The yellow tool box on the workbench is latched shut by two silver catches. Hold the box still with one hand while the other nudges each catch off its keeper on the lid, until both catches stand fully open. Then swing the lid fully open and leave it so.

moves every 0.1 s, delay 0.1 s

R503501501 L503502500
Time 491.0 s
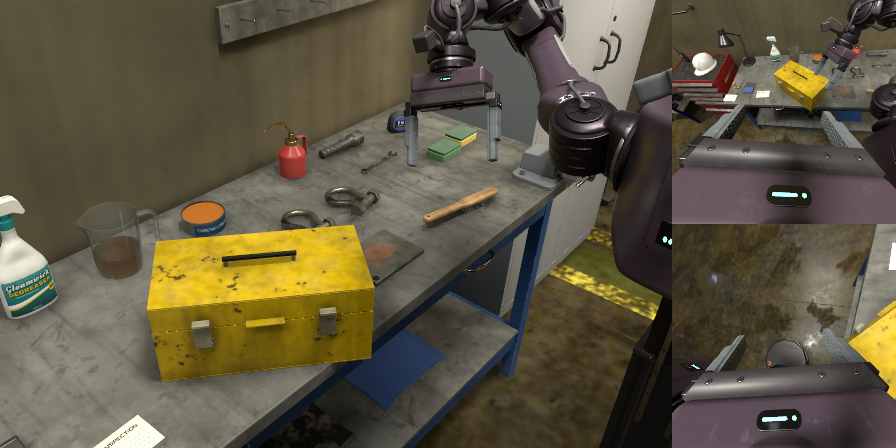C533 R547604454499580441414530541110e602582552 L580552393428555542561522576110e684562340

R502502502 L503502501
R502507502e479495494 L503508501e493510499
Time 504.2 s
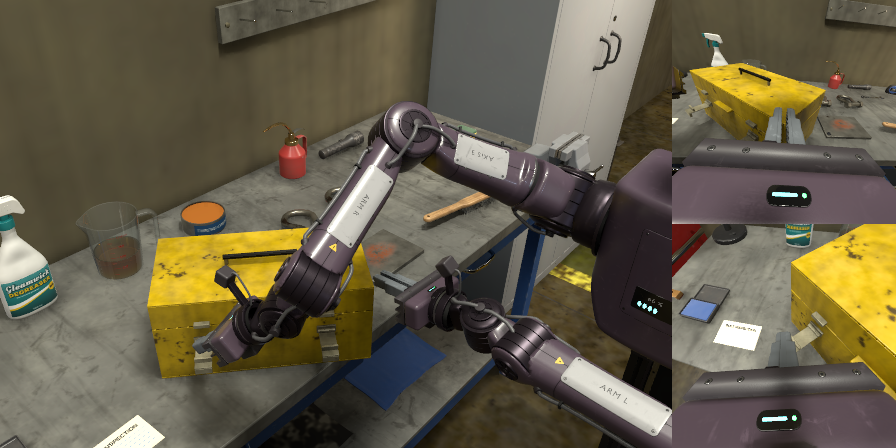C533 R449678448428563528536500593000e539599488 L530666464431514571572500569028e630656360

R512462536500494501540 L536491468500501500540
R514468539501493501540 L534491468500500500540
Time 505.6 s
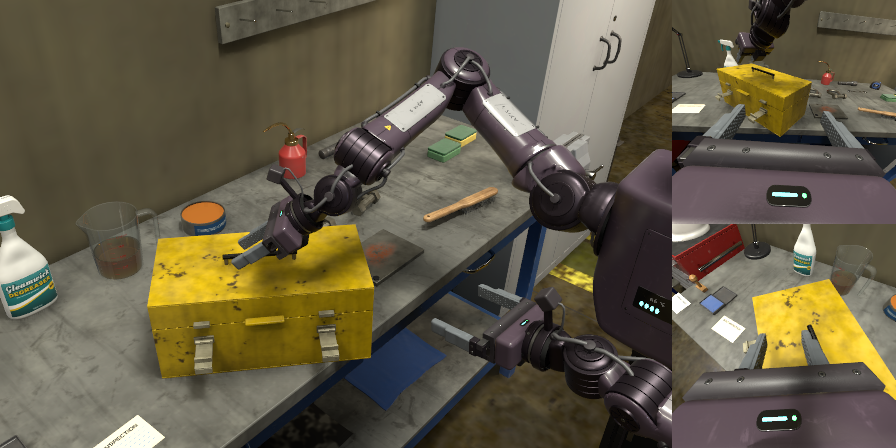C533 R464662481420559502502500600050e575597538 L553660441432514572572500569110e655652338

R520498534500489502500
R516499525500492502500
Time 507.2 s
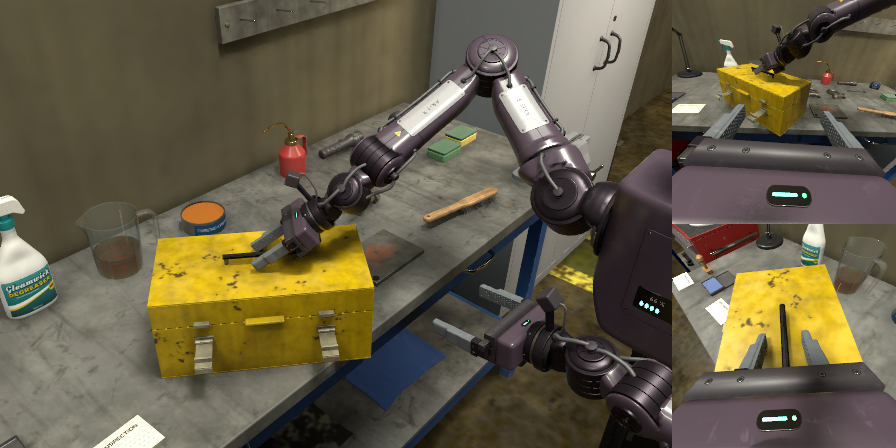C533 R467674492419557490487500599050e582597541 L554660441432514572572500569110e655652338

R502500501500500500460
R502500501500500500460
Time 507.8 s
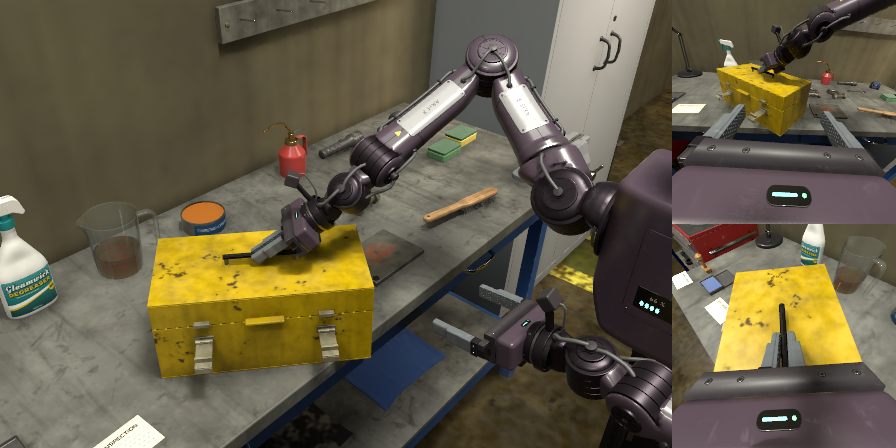C533 R467674492419558490487499599010e582597541 L553660441432514572572500569110e655652338

hold
hold
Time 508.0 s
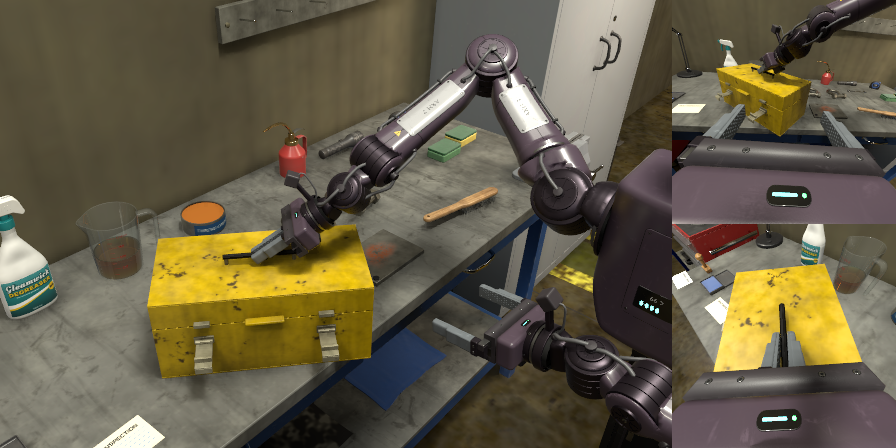C533 R467674492419558489487500599009e582597541 L553660441432514572572500569110e655652338

hold
R502497503496500500500
R501493505492500499500
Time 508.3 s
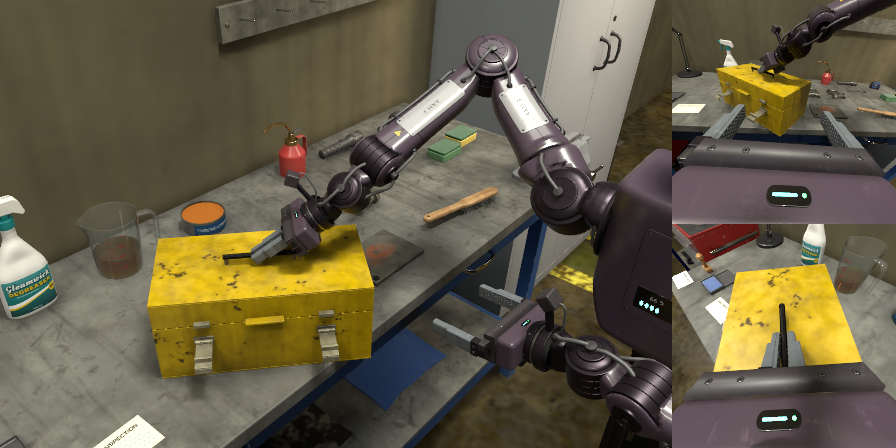C533 R467674492419558488487502599009e583597542 L553660441432514572572500569110e655652338

R501487510488500499500
R500482514485500499500
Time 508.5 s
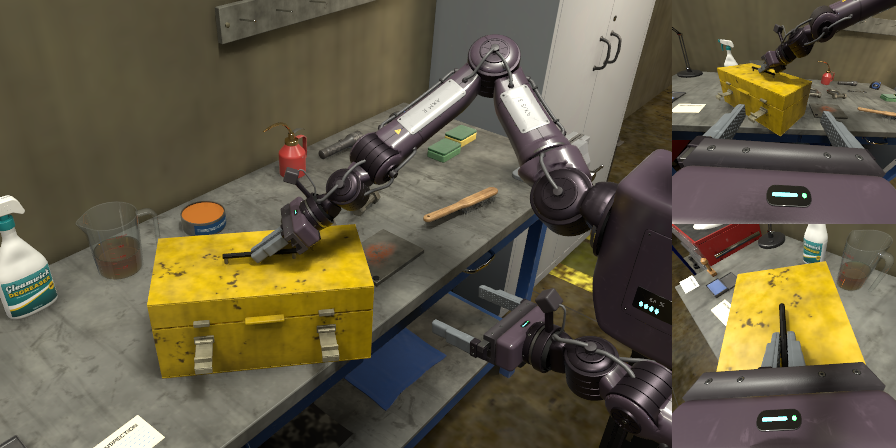C533 R467672493420558483487511599009e586597543 L553660440432514572572500569110e655652338

R500482516483500499500
R499483517483500499500
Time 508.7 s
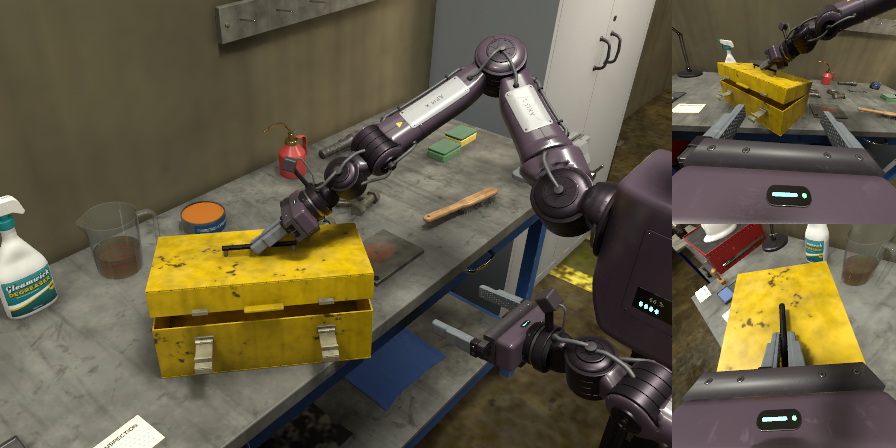C533 R466669496421557475487524596009e589598544 L553660441432514572572500569110e655652338

R499484518483500499500
R499486519484501499500 L502501500
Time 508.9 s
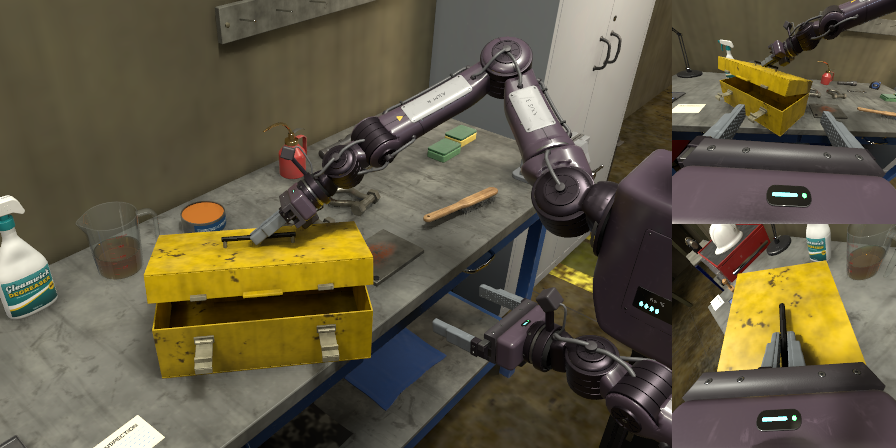C533 R466666499422554468488537592009e592600546 L553660441432514572572500569110e655652338

R499487519484501499500
R499488521483501499500
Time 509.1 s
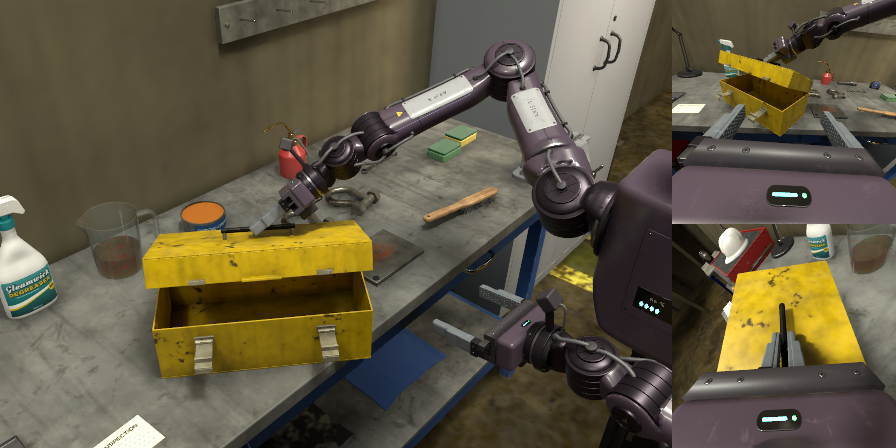C533 R466664502423551461488548587009e594603548 L553660441432514572572500569110e655652338

R499490521483501499500
R499491522484501499500
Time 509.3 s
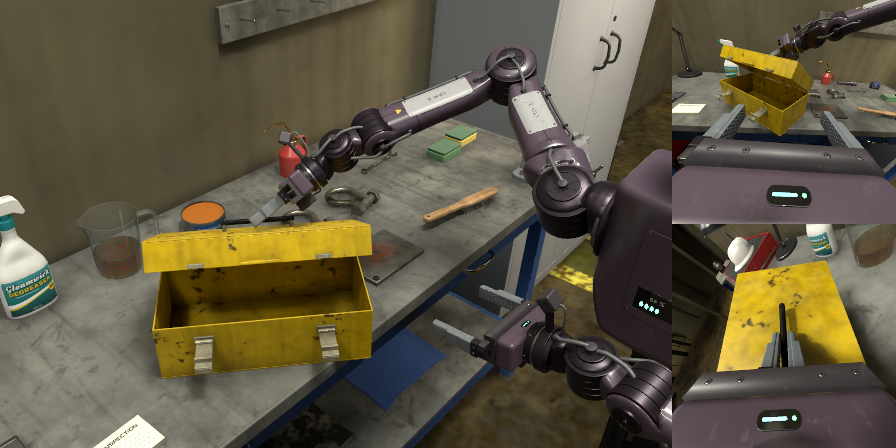C533 R465662506424547455489560579009e595606549 L553660441432514572572500569110e655652338

R499493522484501499500
R499495522483501499500
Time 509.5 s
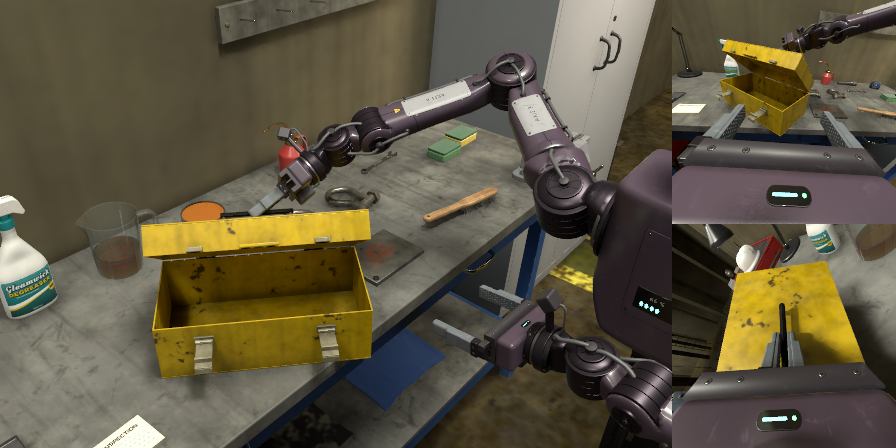C533 R465660510425542449491569571009e596610551 L553660441432514572572500569110e655652338

R499496522483501499500
R499498522483501499500
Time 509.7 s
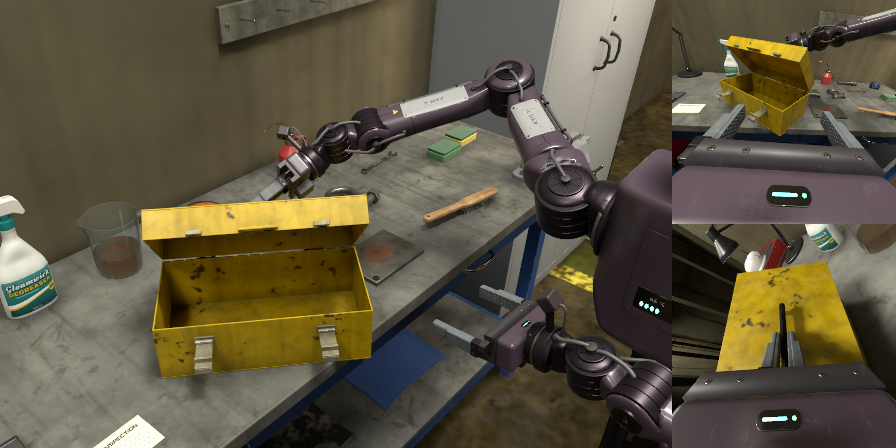C533 R464659514425536444492579561009e596614552 L553660441432514572572500569110e655652338

R499499522483501498500
R499501521484501498500
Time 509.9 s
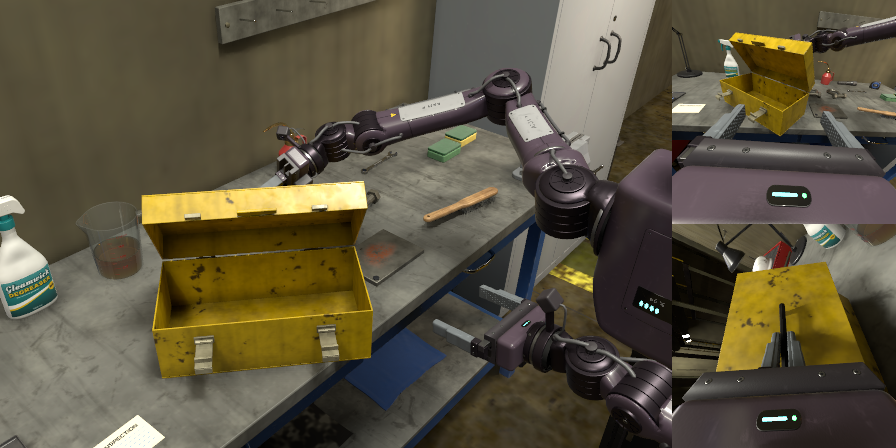C533 R463659519426530440493586550009e596620553 L553660441432514572572500569110e655652338

R499502521484501498500
R499503520483501498500 L502500501
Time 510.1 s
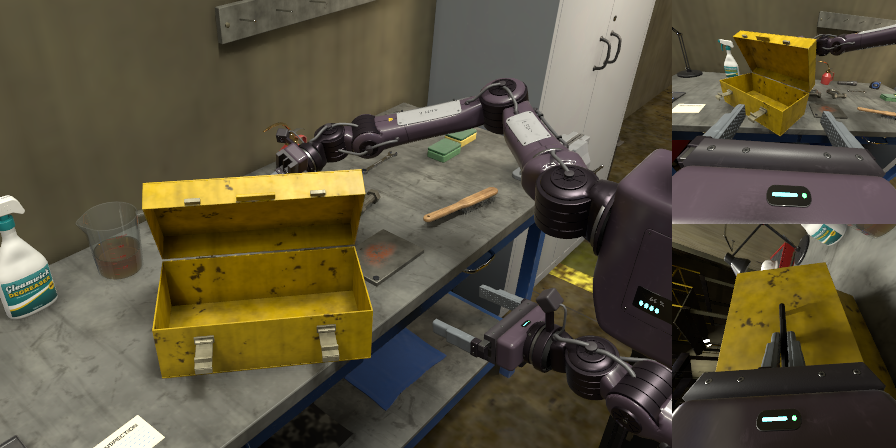C533 R463659523426523436495592539009e595625554 L553660441432514572572500569110e655652338

R499505520483501498500
R499506519484501498500
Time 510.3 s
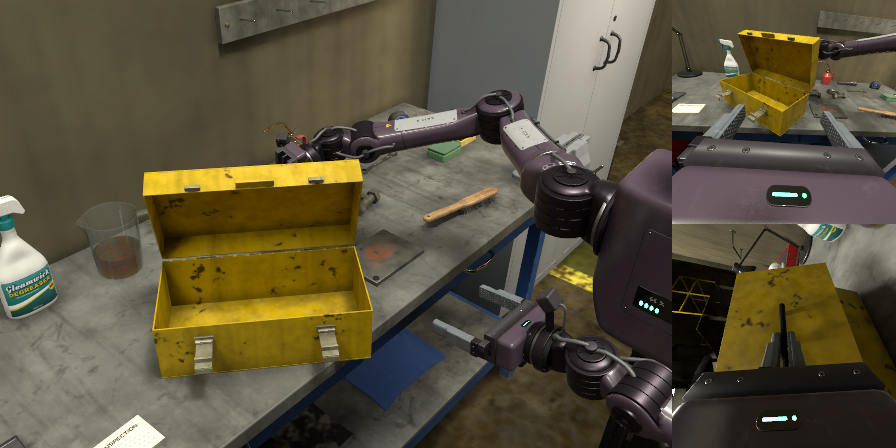C533 R462660527426515434497596526009e594632554 L553660441432514572572500569110e655652338

R499507517484501498500
R500508516484500498500
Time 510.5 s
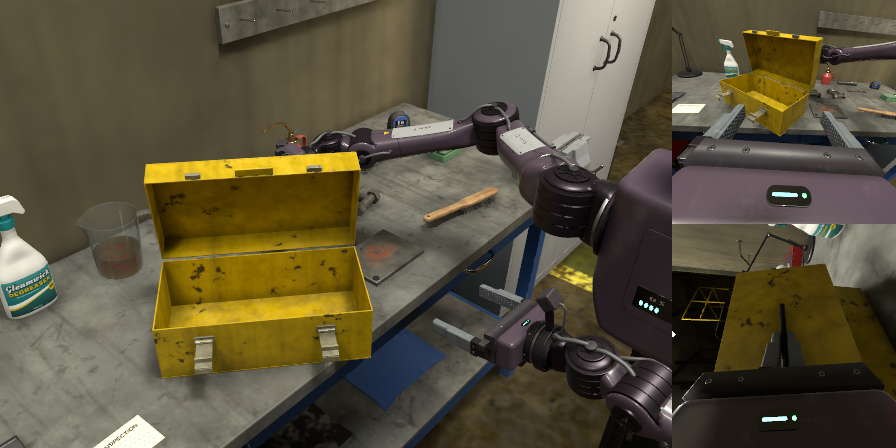C533 R462662532426506433499599511009e592638554 L553660441432514572572500569110e655652338

R500509516484500498500
R500510515484500498500
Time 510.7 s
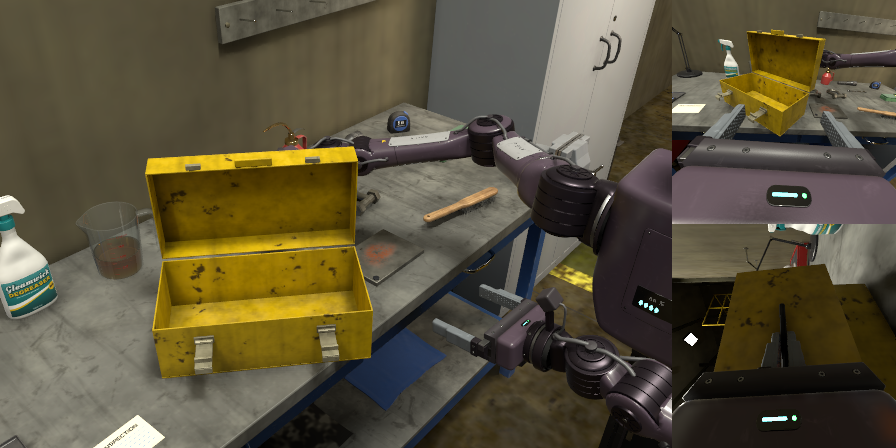C533 R461664535427500432500600501009e591645553 L553660441432514572572500569110e655652338

R500510514484500498500
R500510512484501498500
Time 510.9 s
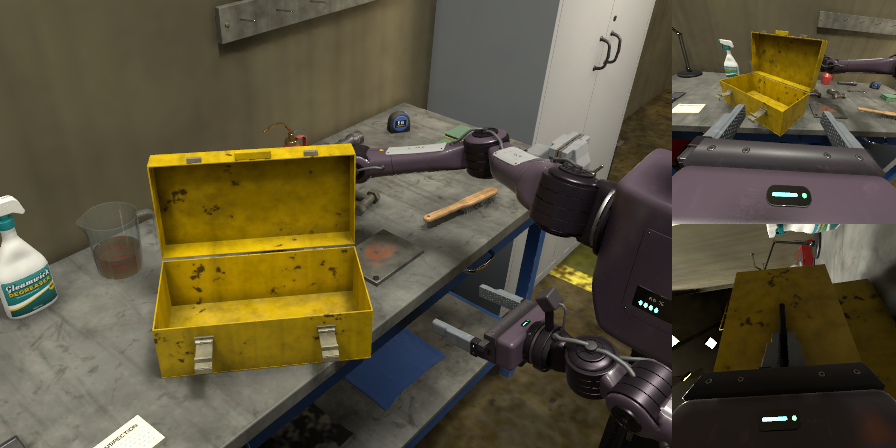C533 R461666539427493432502599488009e589651551 L553660441432514572572500569110e655652338

R501508509488501498500
R501505505492501499500
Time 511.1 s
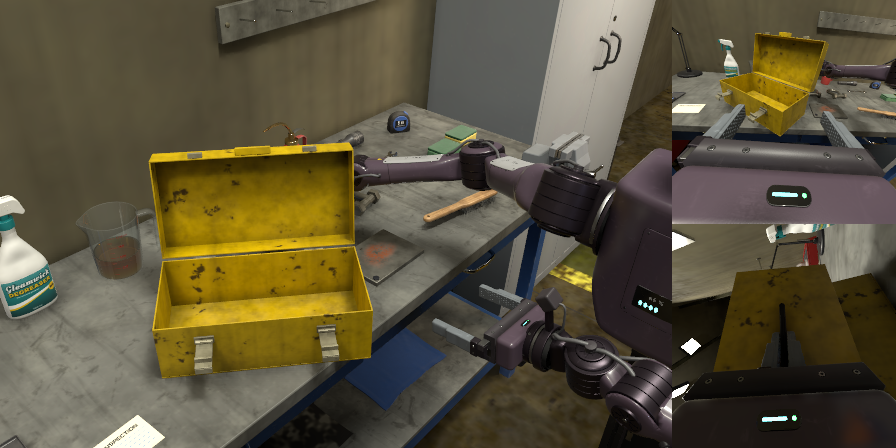C533 R460668541426487434503597478009e587656549 L553660441432514572572500569110e656652338

R502502502495500499500
hold
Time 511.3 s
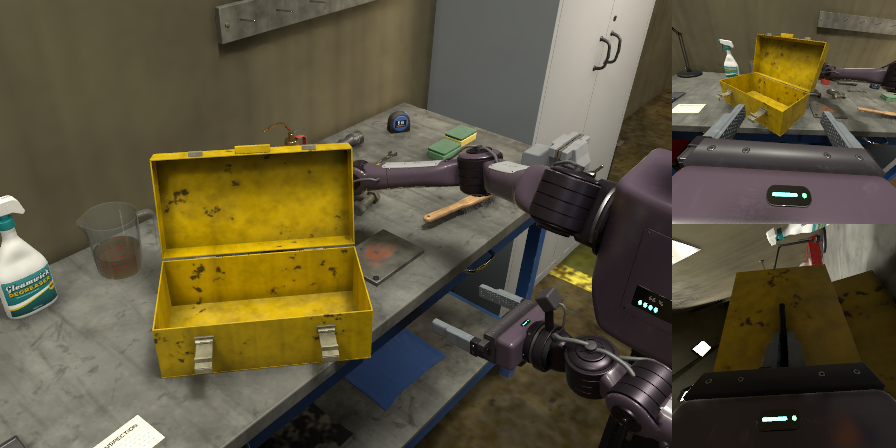C533 R460669542426485434503597474009e587658548 L553660441432514572572500569110e656652338

R502500499
hold
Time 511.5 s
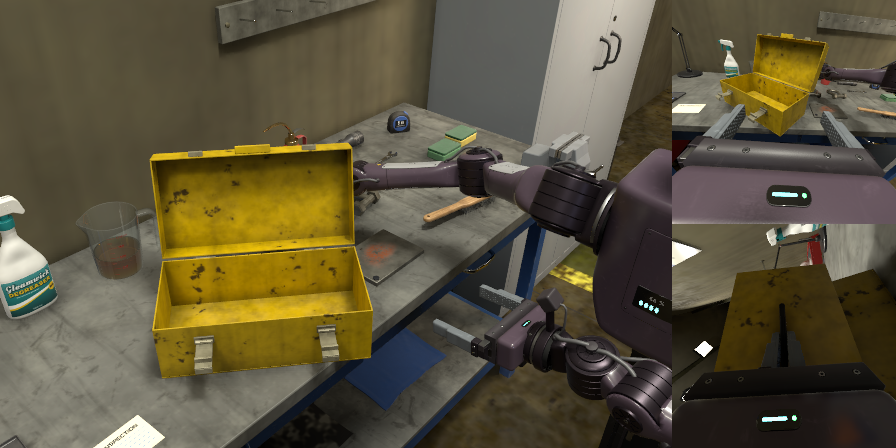C533 R460669542426485434503597474009e586658548 L553660441432514572572500569110e656652338

R502500499500500500540
hold
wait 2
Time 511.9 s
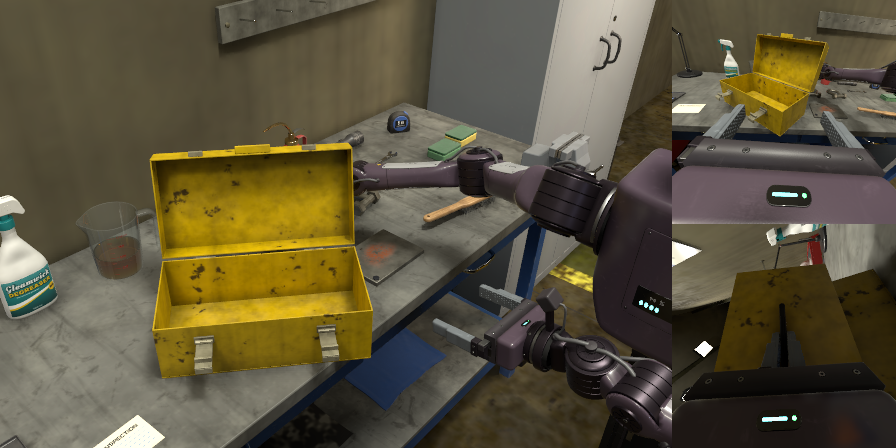C533 R460669541426485434503597474012e586658548 L553660441432514572572500569110e655652338

hold
hold
